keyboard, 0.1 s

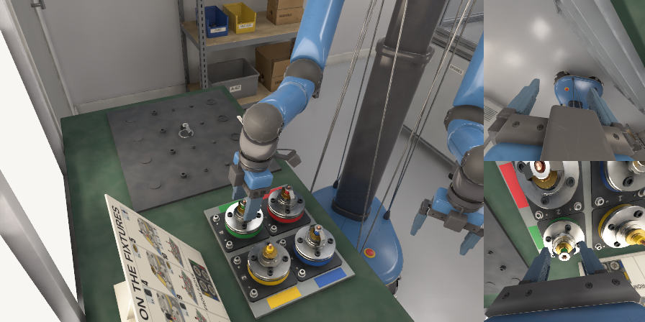R 20 615 544, -13 99 -5, 39 0 -92, 55. L 462 658 492, 0 100 0, -87 0 49, 94. Base. Camera 704, 2 66 75, 100 -2 0

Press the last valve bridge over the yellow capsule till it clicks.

R> a3 r16 w4 x24
